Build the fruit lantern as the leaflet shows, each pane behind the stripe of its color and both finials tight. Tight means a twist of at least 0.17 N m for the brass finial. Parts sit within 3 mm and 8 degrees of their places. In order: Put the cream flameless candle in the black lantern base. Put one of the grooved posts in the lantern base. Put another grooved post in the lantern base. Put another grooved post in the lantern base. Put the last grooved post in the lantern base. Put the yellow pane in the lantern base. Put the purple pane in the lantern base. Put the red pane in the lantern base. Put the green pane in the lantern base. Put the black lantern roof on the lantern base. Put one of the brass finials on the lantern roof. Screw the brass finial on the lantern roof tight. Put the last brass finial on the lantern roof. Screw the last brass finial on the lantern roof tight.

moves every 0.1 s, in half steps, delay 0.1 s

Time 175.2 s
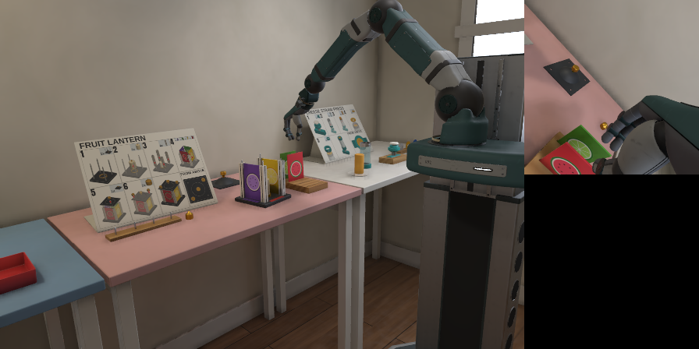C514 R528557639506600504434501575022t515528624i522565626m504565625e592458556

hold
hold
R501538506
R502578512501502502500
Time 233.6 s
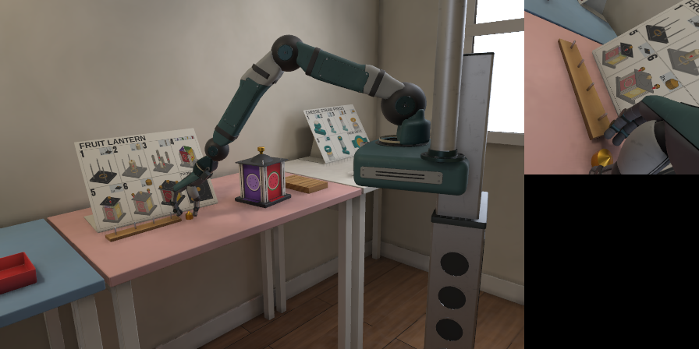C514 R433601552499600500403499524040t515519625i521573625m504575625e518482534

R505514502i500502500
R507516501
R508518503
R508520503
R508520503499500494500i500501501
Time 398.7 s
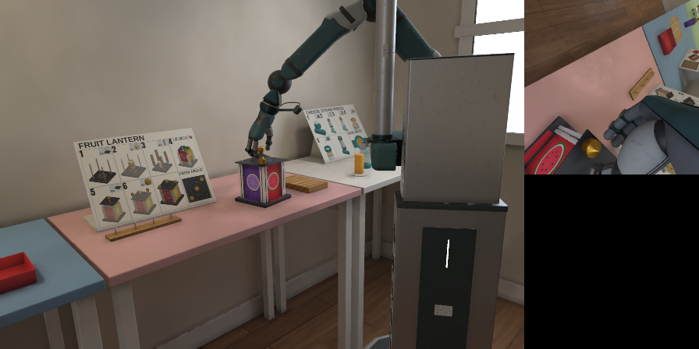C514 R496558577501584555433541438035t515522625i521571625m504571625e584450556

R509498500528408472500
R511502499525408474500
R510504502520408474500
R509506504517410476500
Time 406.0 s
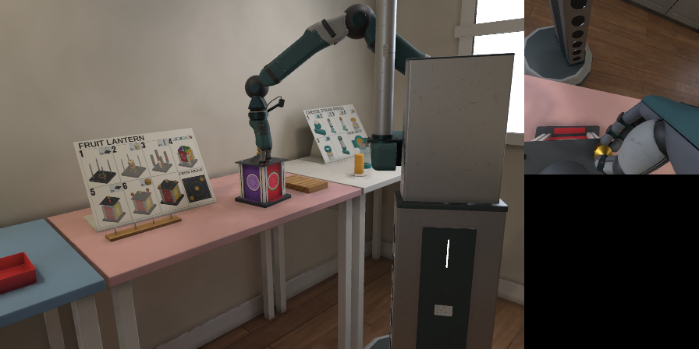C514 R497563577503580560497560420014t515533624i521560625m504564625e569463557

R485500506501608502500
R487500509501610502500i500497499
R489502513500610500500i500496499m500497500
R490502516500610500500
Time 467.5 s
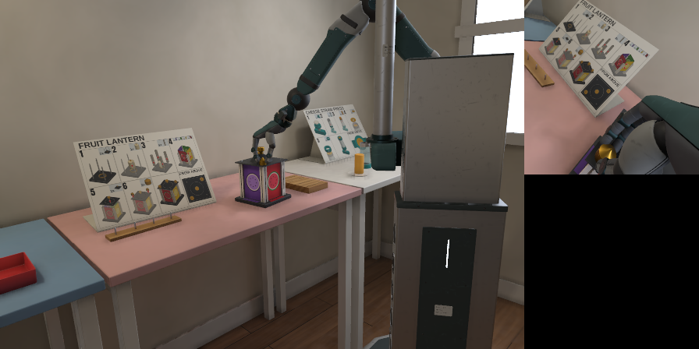C514 R496566578489597481415500553017t511530624i522560626m504563625e586449560

Rt500495500i499505500m500504500
Rt502495500i499508499m500506500
R501500502500500500500t503497500i500507499m500503500
Rt503499501i500504500
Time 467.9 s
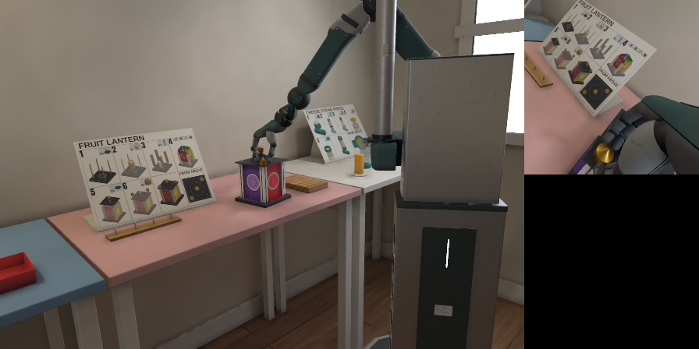C514 R497565579488597481415500553029t512524624i520568625m504568625e586449561

Ri501500500
R502500499t501501500
hold
Rm501500501
hold
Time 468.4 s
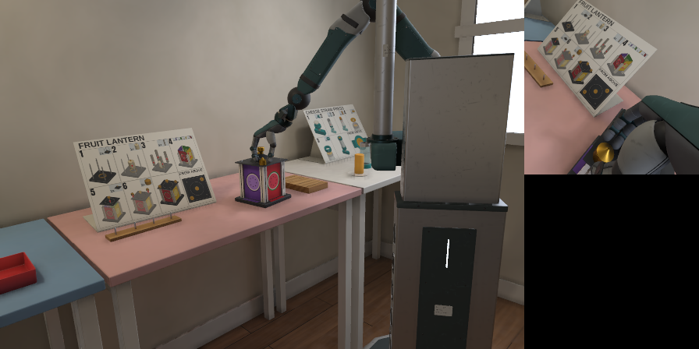C514 R497565579488597481415500553029t515525624i521569625m504569625e586449561

R500500500502498499500
R499500498507488496500
R498500496516476492500
R497500495526462489500
R496498493532452488500
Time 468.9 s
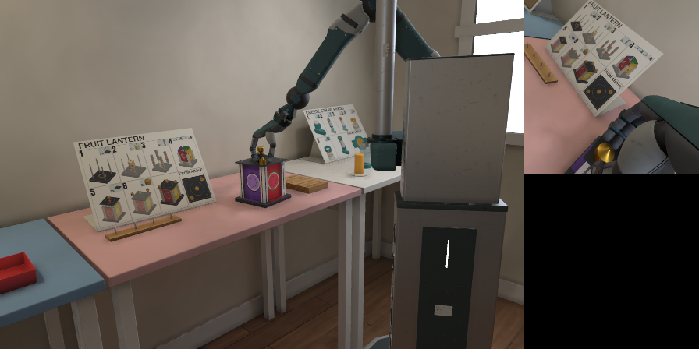C514 R497565578493599486411500546029t515525624i521569625m505569626e585449560

R500498491536446491500
R500500491537446494500
R500500491535450498500
R501502493531458500500
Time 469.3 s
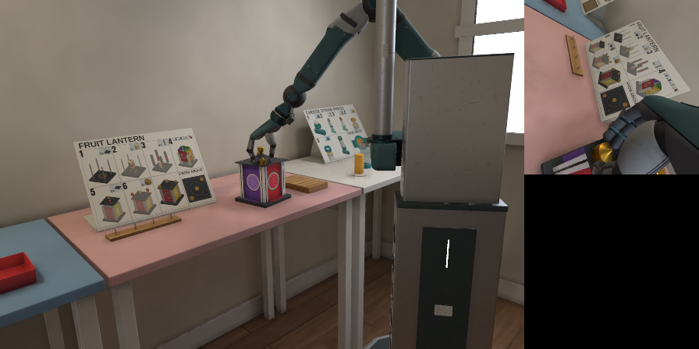C514 R497565578500599511400499509029t515525624i521569625m505569626e585450559

R503502496522470500500
R503504496514482502500
R501502497507492501500
hold
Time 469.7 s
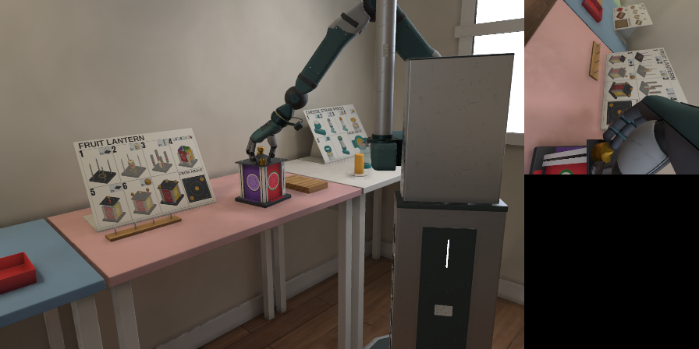C514 R497566578496596528401500486029t515525624i521569625m505569626e585449558

R500500500500500500500
hold
Rt500504500i500496500m500494499
R500498500
Ri500496500m500495500
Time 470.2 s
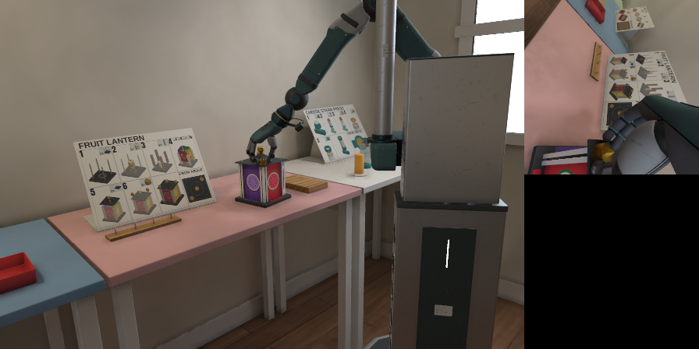C514 R497566578495596529401500485025t515527624i521567625m505566625e585449558

Rt500503500i500496500m500496500
Rt500498500i500496500m499500500
Ri500496500
Rt500502500i499500500m500499500
Rt501507499i499498499m500497499
Ri500497499
Ri500496499
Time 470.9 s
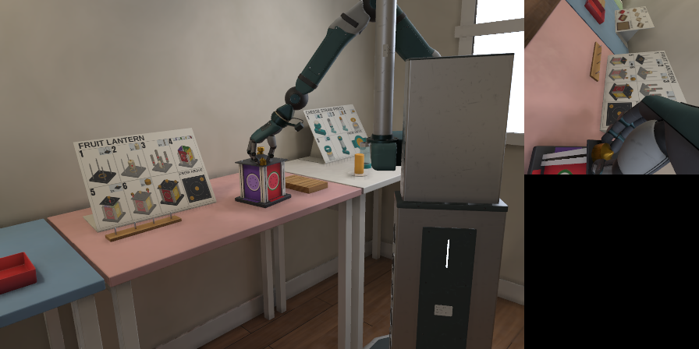C514 R497566578495596529401500485019t515528624i521563625m504562625e585449558

R500498500497504499500t501510498i500493498m500496499
R501498502493510499500t501516495i499490496m501494498
R500498504486518498500t502519494i499488496m501493498
R498498505481526498500t502520494i499488496m501492497
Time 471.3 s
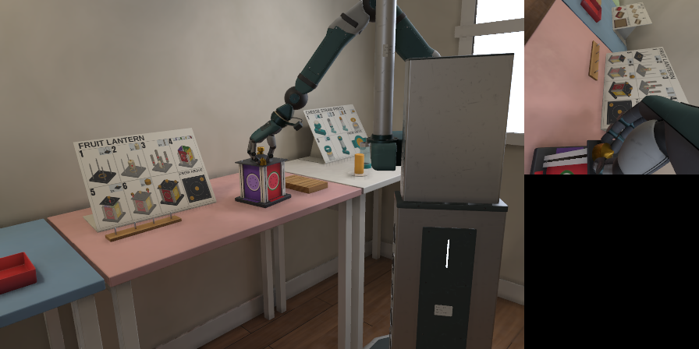C514 R497566578498597524400500492017t515530624i521562625m504562625e585450558

R498498505478530500500t503522493i499486496m500491497
R501496506478532500500t504525491i499485495m500491496
R502496508479532502500t505528489i499484494m500490496
R502498508478532505500t507527490
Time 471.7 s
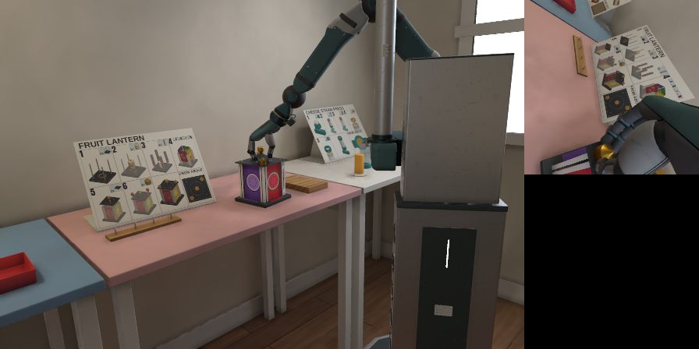C514 R496566578501600509401500511016t512530624i521560625m504561625e585450559

R502496508478534505500
R503498510478534505500t509527490
R503498510479532507500
R504498507480532508500t512527490
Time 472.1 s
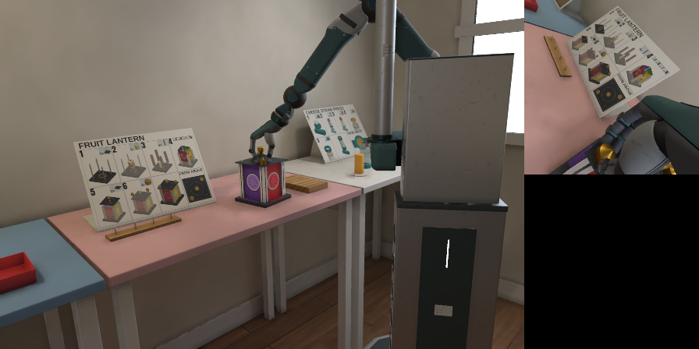C514 R496566578497600493406500535015t509531624i522560625m504561625e585450560

R504498507480530510500
R504498507484526508500
R504498507489516506500t515527489m501489495
hold
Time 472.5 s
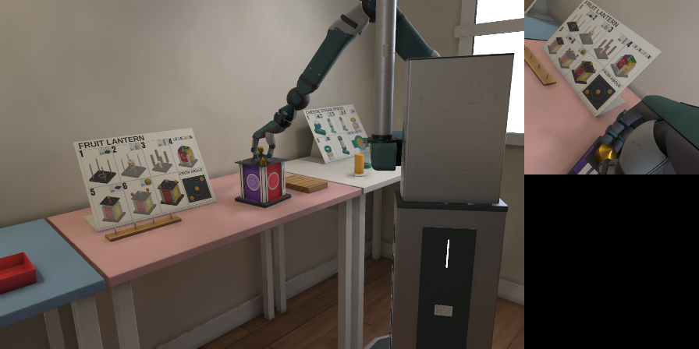C514 R496566578489598482414500552015t508531623i522560625m504562625e585450560

R502498504
Rt516527490i498484493
Rt512520494i498488495m500491497
Rt504507499i499496499m500497499
Rt500499500i500501500m500501500
